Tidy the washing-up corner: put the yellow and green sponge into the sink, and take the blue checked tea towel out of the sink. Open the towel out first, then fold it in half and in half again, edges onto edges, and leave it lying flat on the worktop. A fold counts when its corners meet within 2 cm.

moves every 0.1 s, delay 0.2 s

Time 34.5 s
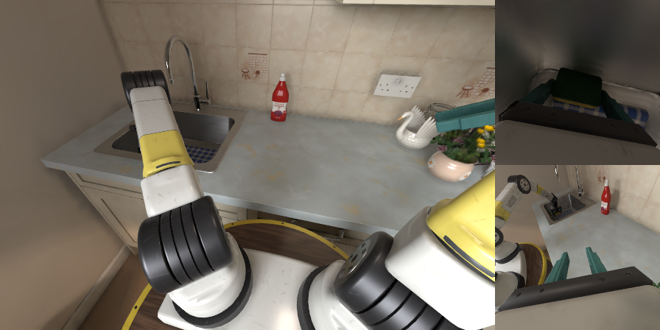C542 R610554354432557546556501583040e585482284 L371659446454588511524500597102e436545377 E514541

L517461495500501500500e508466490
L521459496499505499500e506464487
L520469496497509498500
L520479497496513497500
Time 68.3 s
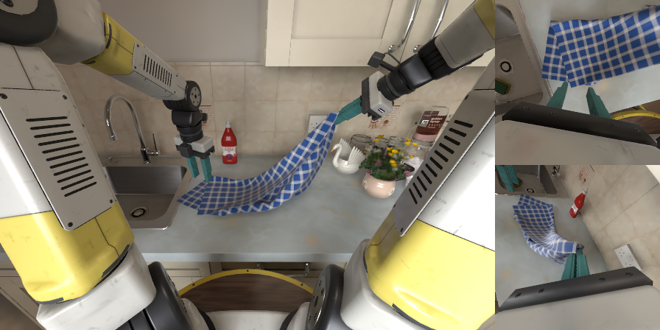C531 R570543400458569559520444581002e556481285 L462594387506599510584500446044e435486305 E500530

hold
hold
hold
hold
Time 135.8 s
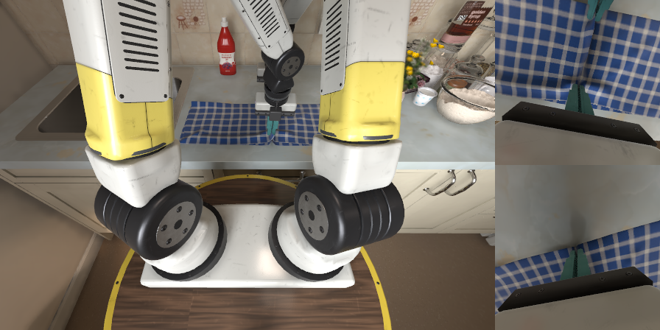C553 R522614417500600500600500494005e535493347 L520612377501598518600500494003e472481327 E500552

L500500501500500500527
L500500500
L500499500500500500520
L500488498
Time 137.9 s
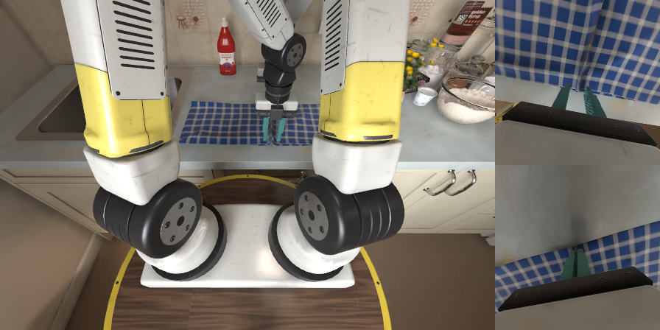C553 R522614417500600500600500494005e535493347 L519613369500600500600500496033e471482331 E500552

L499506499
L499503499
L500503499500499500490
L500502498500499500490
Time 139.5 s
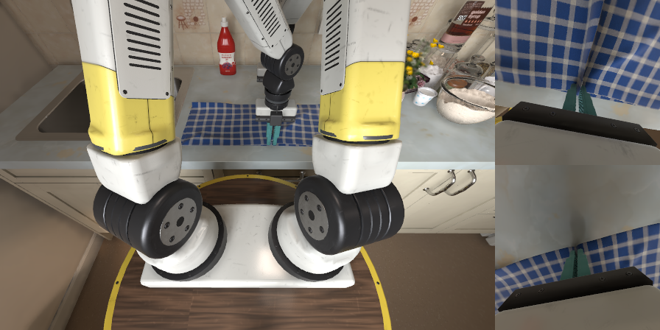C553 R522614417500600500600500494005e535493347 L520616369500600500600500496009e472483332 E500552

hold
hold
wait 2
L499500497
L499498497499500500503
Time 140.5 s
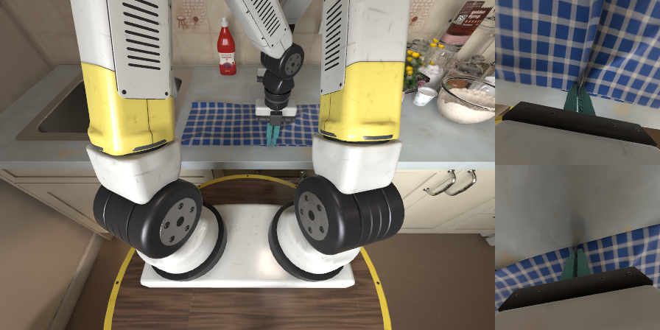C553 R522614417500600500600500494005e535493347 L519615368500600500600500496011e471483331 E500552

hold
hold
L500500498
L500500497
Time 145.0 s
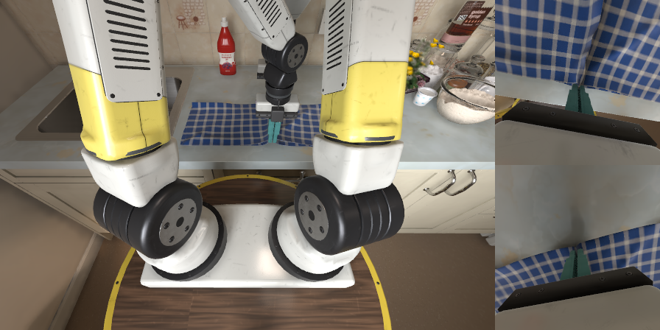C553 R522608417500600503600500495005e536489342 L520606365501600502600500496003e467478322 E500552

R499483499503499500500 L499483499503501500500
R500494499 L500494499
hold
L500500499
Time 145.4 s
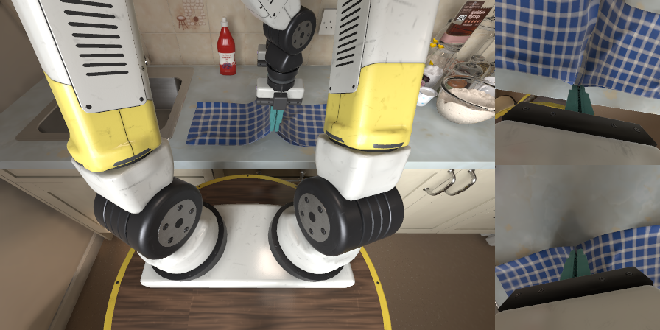C552 R522598417500600509600500495005e537485337 L520597366501600509600500495003e464476316 E500552

hold
hold
hold
R499482492504500500500 L499481492504500500500
R499464485508500500500 L499463485507500500500
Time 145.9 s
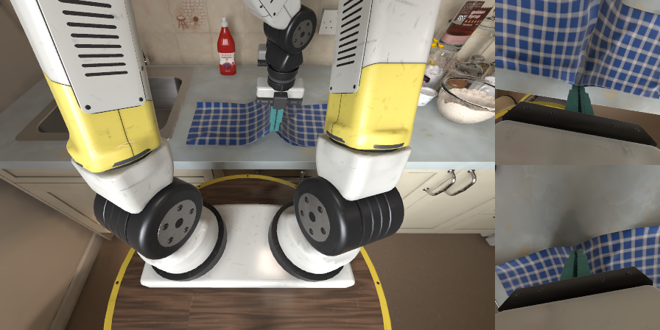C553 R522598417500600509600500495005e537485337 L520597365501600509600500495003e464476315 E500552

R500455481507500500500 L500456480508500500500
R500457482 L500458481507500500500
R500458484 L500458482504500500500
R500458483497500500500 L500458482
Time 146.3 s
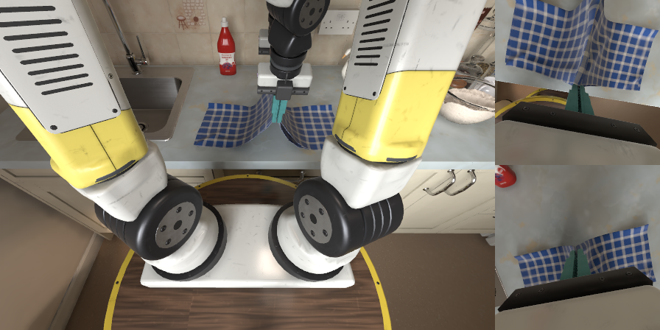C552 R522581411500598517600501495005e541478321 L519580359501598520600500495003e456472299 E500552

R500458481496500500500 L500458481
R500457481496501500500 L499458481500501500500
R506457480497508501500 L493458481500507500500
R513458478497515503500 L486458482500514500500
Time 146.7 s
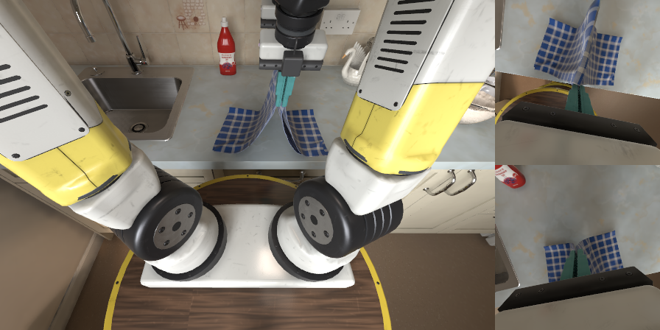C552 R522563403500599513600501495005e545475311 L519561351502598521600499494003e449472287 E500552

R516458477497517503500 L484458483500518500500
R515459478497517502500 L484458484499518501500
R512466481497515502500 L484458486499518501500
R510475485497511501500 L484461487500518501500
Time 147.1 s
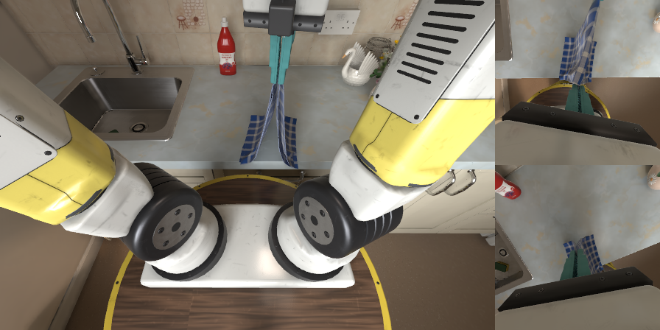C552 R528544394499599510596504471005e549473302 L513543344507598520595499470003e440475275 E500552

R508479487498509501500 L485476488499518501500
R509480487499510501500 L485492489498518501500
R512488482499513501500 L486499489498518502500
R514496477499517501500 L486500490498518502500
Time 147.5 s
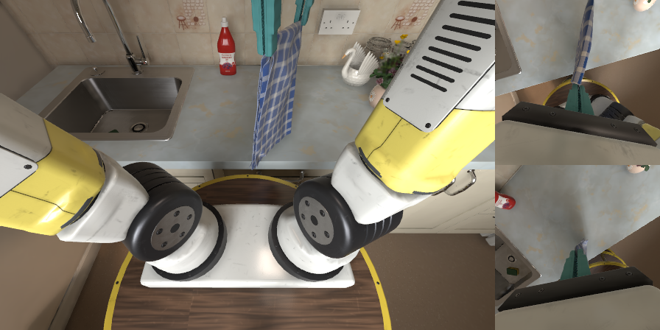C552 R532534387497600507590505456005e552473297 L506532339512598517584499445003e434477269 E500552

R515500474500518501500 L487501491498518502500
R515500473500518501500 L487501493498518502500
R514500473499519501500 L488501495499518502500
R513500472499519502500 L489501496499518502500
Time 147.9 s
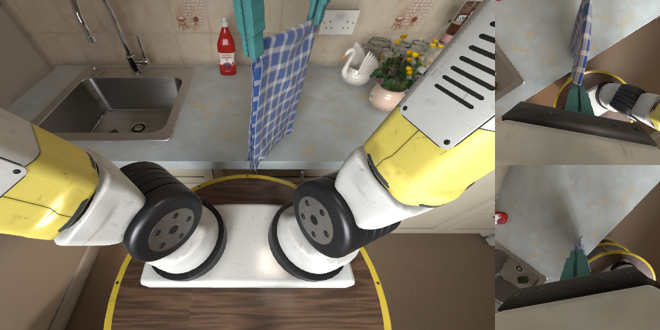C552 R538533376497600506576507435005e556473286 L501532336514598511566500425003e430479268 E500552

R511500471499518502500e512504475 L490500498499518502500
R510500470498518501500e512505476 L492500499499518502500
R510500471498519501500 L493501501499518502500
R508500471498519501500 L494500502499518502500
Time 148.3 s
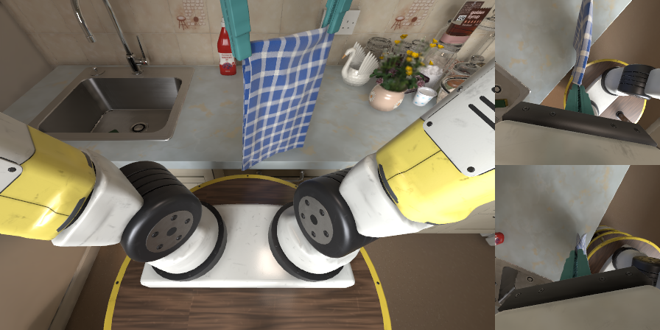C552 R542533364495600505555507416005e561475275 L497532336514599506542500409003e427479269 E500552

R507500470498518501500 L495500503500518502500
R506500470498518501500 L496500504500518502500
R504499471498518501500 L498500505500518502500
R503499472497518501500 L498499506500517502500
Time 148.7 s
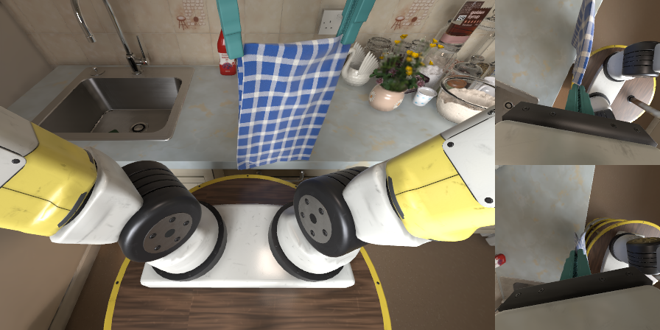C552 R546533352495600504529506404005e564478263 L495532338512599502516500401003e428479272 E500552

R502499472497518501500 L499500503500511501500
R501500475498517501500
R500500484499510501500
R500500494
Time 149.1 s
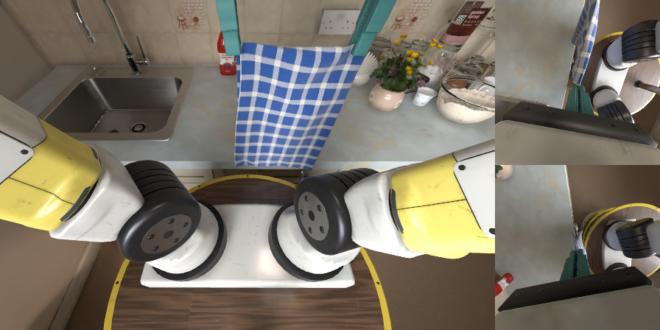C552 R547533340494600503502503400005e563481253 L494532339511599499499499400003e429478275 E500552

hold
hold
hold
hold
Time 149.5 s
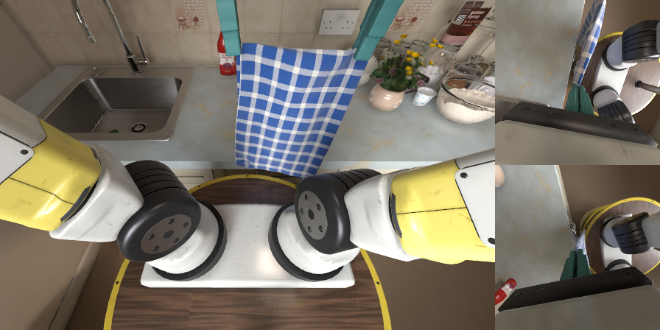C552 R547534339494600502500502400005e563481252 L494532339511599499499500400003e429478275 E500552

R500499499500501500500
hold
hold
hold
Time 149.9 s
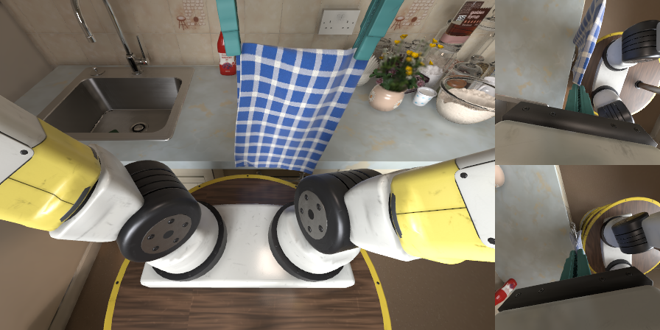C552 R547533339494600502499502400005e562481252 L494532339511599500500500400003e429478275 E500552

hold
hold
hold
hold
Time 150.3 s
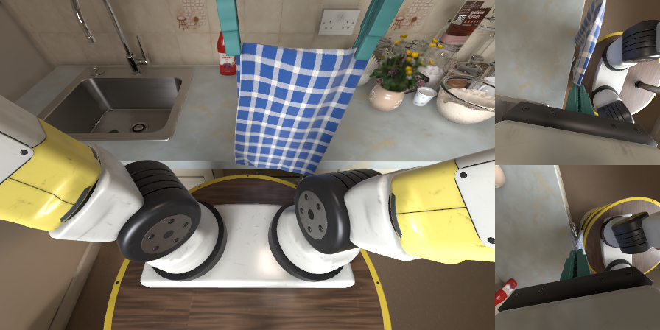C552 R547533339494600502499502400005e562481252 L494532339511599500500500400003e429478275 E500552

hold
hold
hold
hold
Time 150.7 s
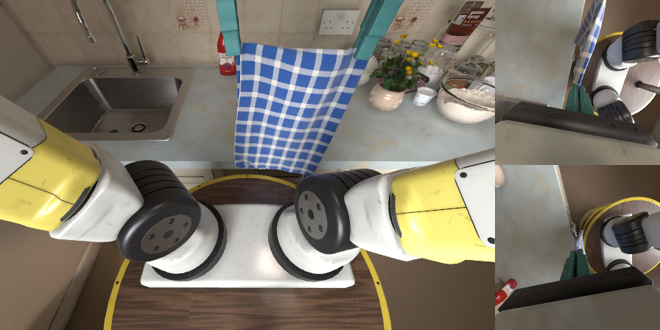C552 R547533339494600502499502400005e562481252 L494532339511599500500500400003e429478275 E500552

hold
hold
hold
hold
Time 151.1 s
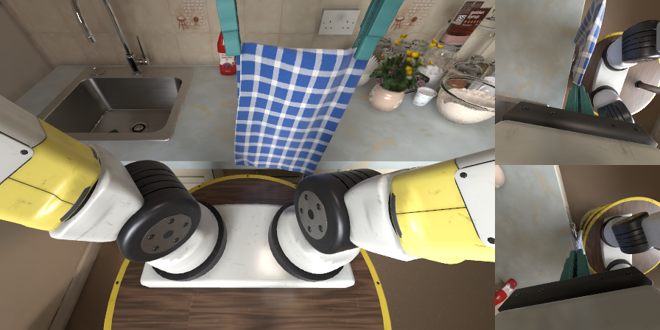C552 R547533339494600502499502400005e562481252 L494532339511599500500500400003e429478275 E500552

hold
hold
hold
hold
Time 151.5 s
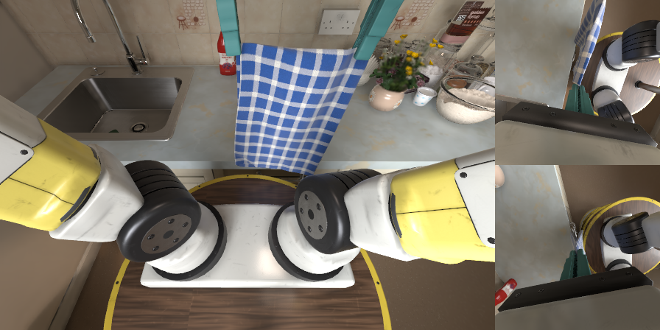C552 R547533339494600502499502400005e562481252 L494532339511599500500500400003e429478275 E500552

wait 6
R500513484 L499513484
R501528472e507514473 L499528472
R501538479e507512479 L499538479
R500544495 L499544496
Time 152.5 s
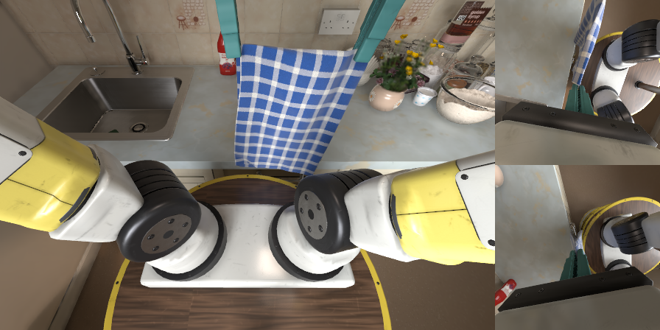C552 R547538335494600502499502400005e564485245 L494536335510599499500499400003e426480271 E500552

R500547506 L499547506
R500547509 L500547509
R500544515500500500500 L500544515
R500540522 L500540522
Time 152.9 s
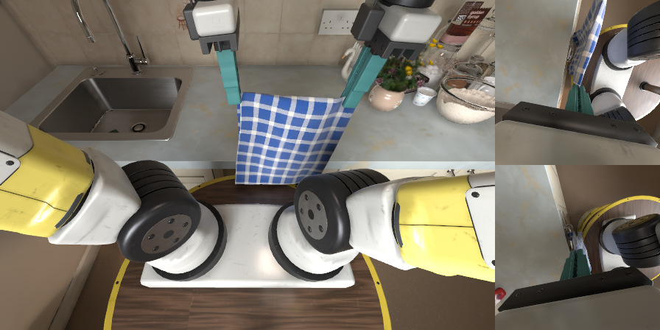C552 R547557334494600502499502400005e564484247 L494556334510599499500499400003e427479272 E500552

R500535530 L500535530501500500500
R500529536501500501500 L500529536
R500525540 L500525540
R500522541 L499522542
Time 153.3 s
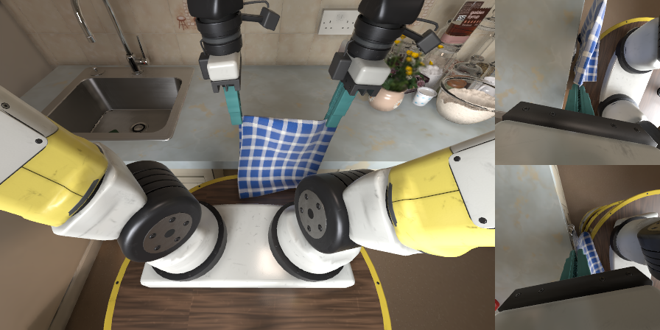C552 R547575345494600501499501400005e561477265 L494573345510599499499499400003e437475283 E500552

R500521542 L499521543
R499521543 L500521543501500501500
R500521543 L500522543
R500521543500500500500 L500521543
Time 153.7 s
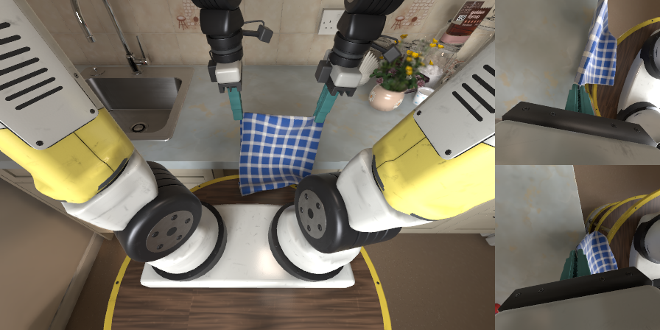C552 R547585363493600501500501400005e556473289 L494584364510599499499499400003e452473299 E500552

R499520544 L500520543
R499519544 L500520543
R500518544 L500518543e525514540
R500516544 L500516544
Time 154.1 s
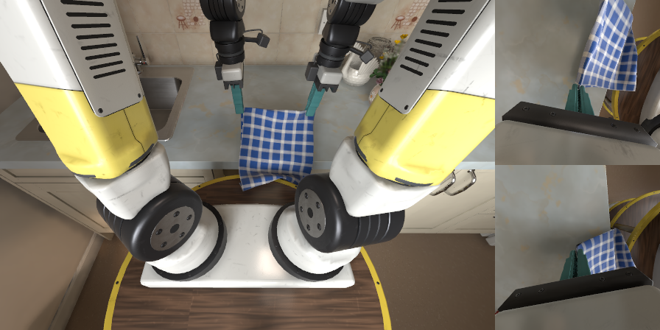C552 R547595382493600500500500400005e551476313 L494593383509600499500499400003e463476317 E500552

R500514545e489517546 L500515545
R499513546 L499514546
R499512546501501501500 L499513546
R500511545 L500512546
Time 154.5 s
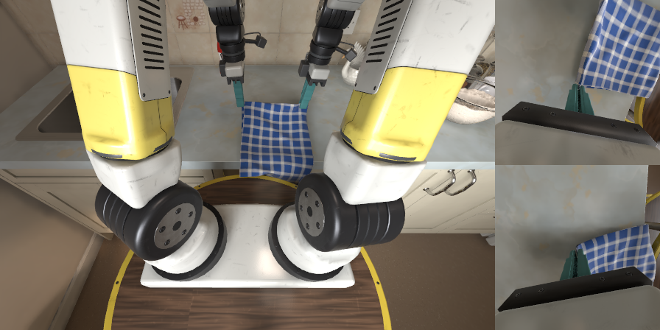C553 R547602402493600500500500400005e547483333 L494601403509600499499499400003e472484334 E500552

R500511546 L500512545
R499511546500500500500 L500512545
R500511546 L499512546
R500511545 L500512545
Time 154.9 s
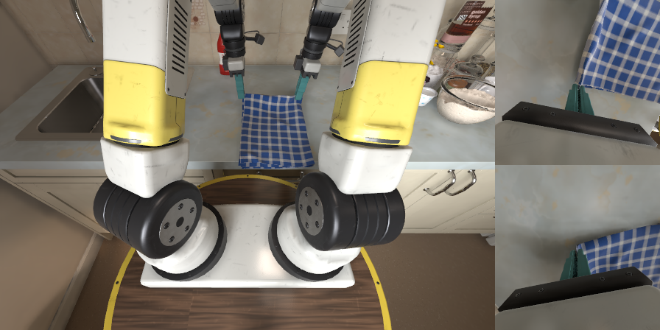C553 R547607423492600500499500400005e545495350 L494606423509600499499499400003e475496350 E500552

R499510540 L500511540e508535531
R500509534 L500509534
R500506525 L500506526
R499504518 L499504518
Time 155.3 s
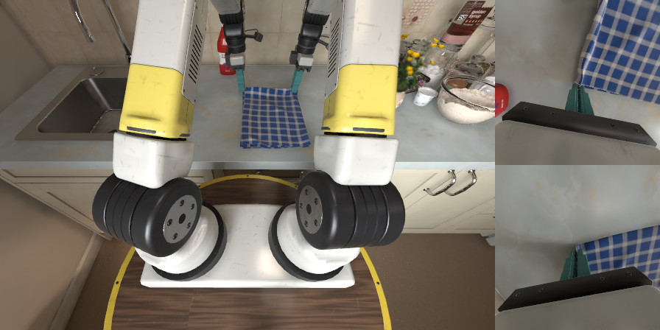C553 R547612441492600499499499400005e544509363 L494612442509600499499499400003e478510363 E500552

R499502509 L499502509
hold
hold
L500499499500500501500
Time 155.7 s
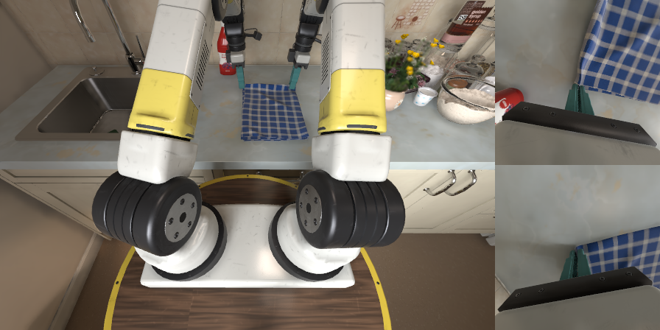C553 R547614448492600500499500400005e544513366 L494614449509600499500499400003e478515366 E500552

hold
hold
hold
hold
